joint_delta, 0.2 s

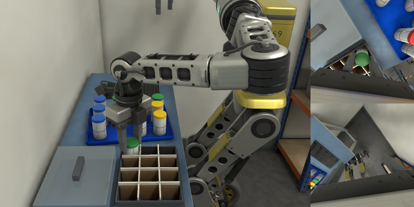R joints 110 73 -82 120 -70 110 -109, 331 -304 267, 0 0 -100, -34 -94 0, 110. L joints 100 93 -109 110 86 -82 -19, 333 456 78, 0 0 -100, -59 -81 0, 39. Torso joints 379. Base. Camera 191 1054 533, 11 -87 -48, -99 -13 1

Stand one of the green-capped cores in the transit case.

L492498495498496514501495 B500500500
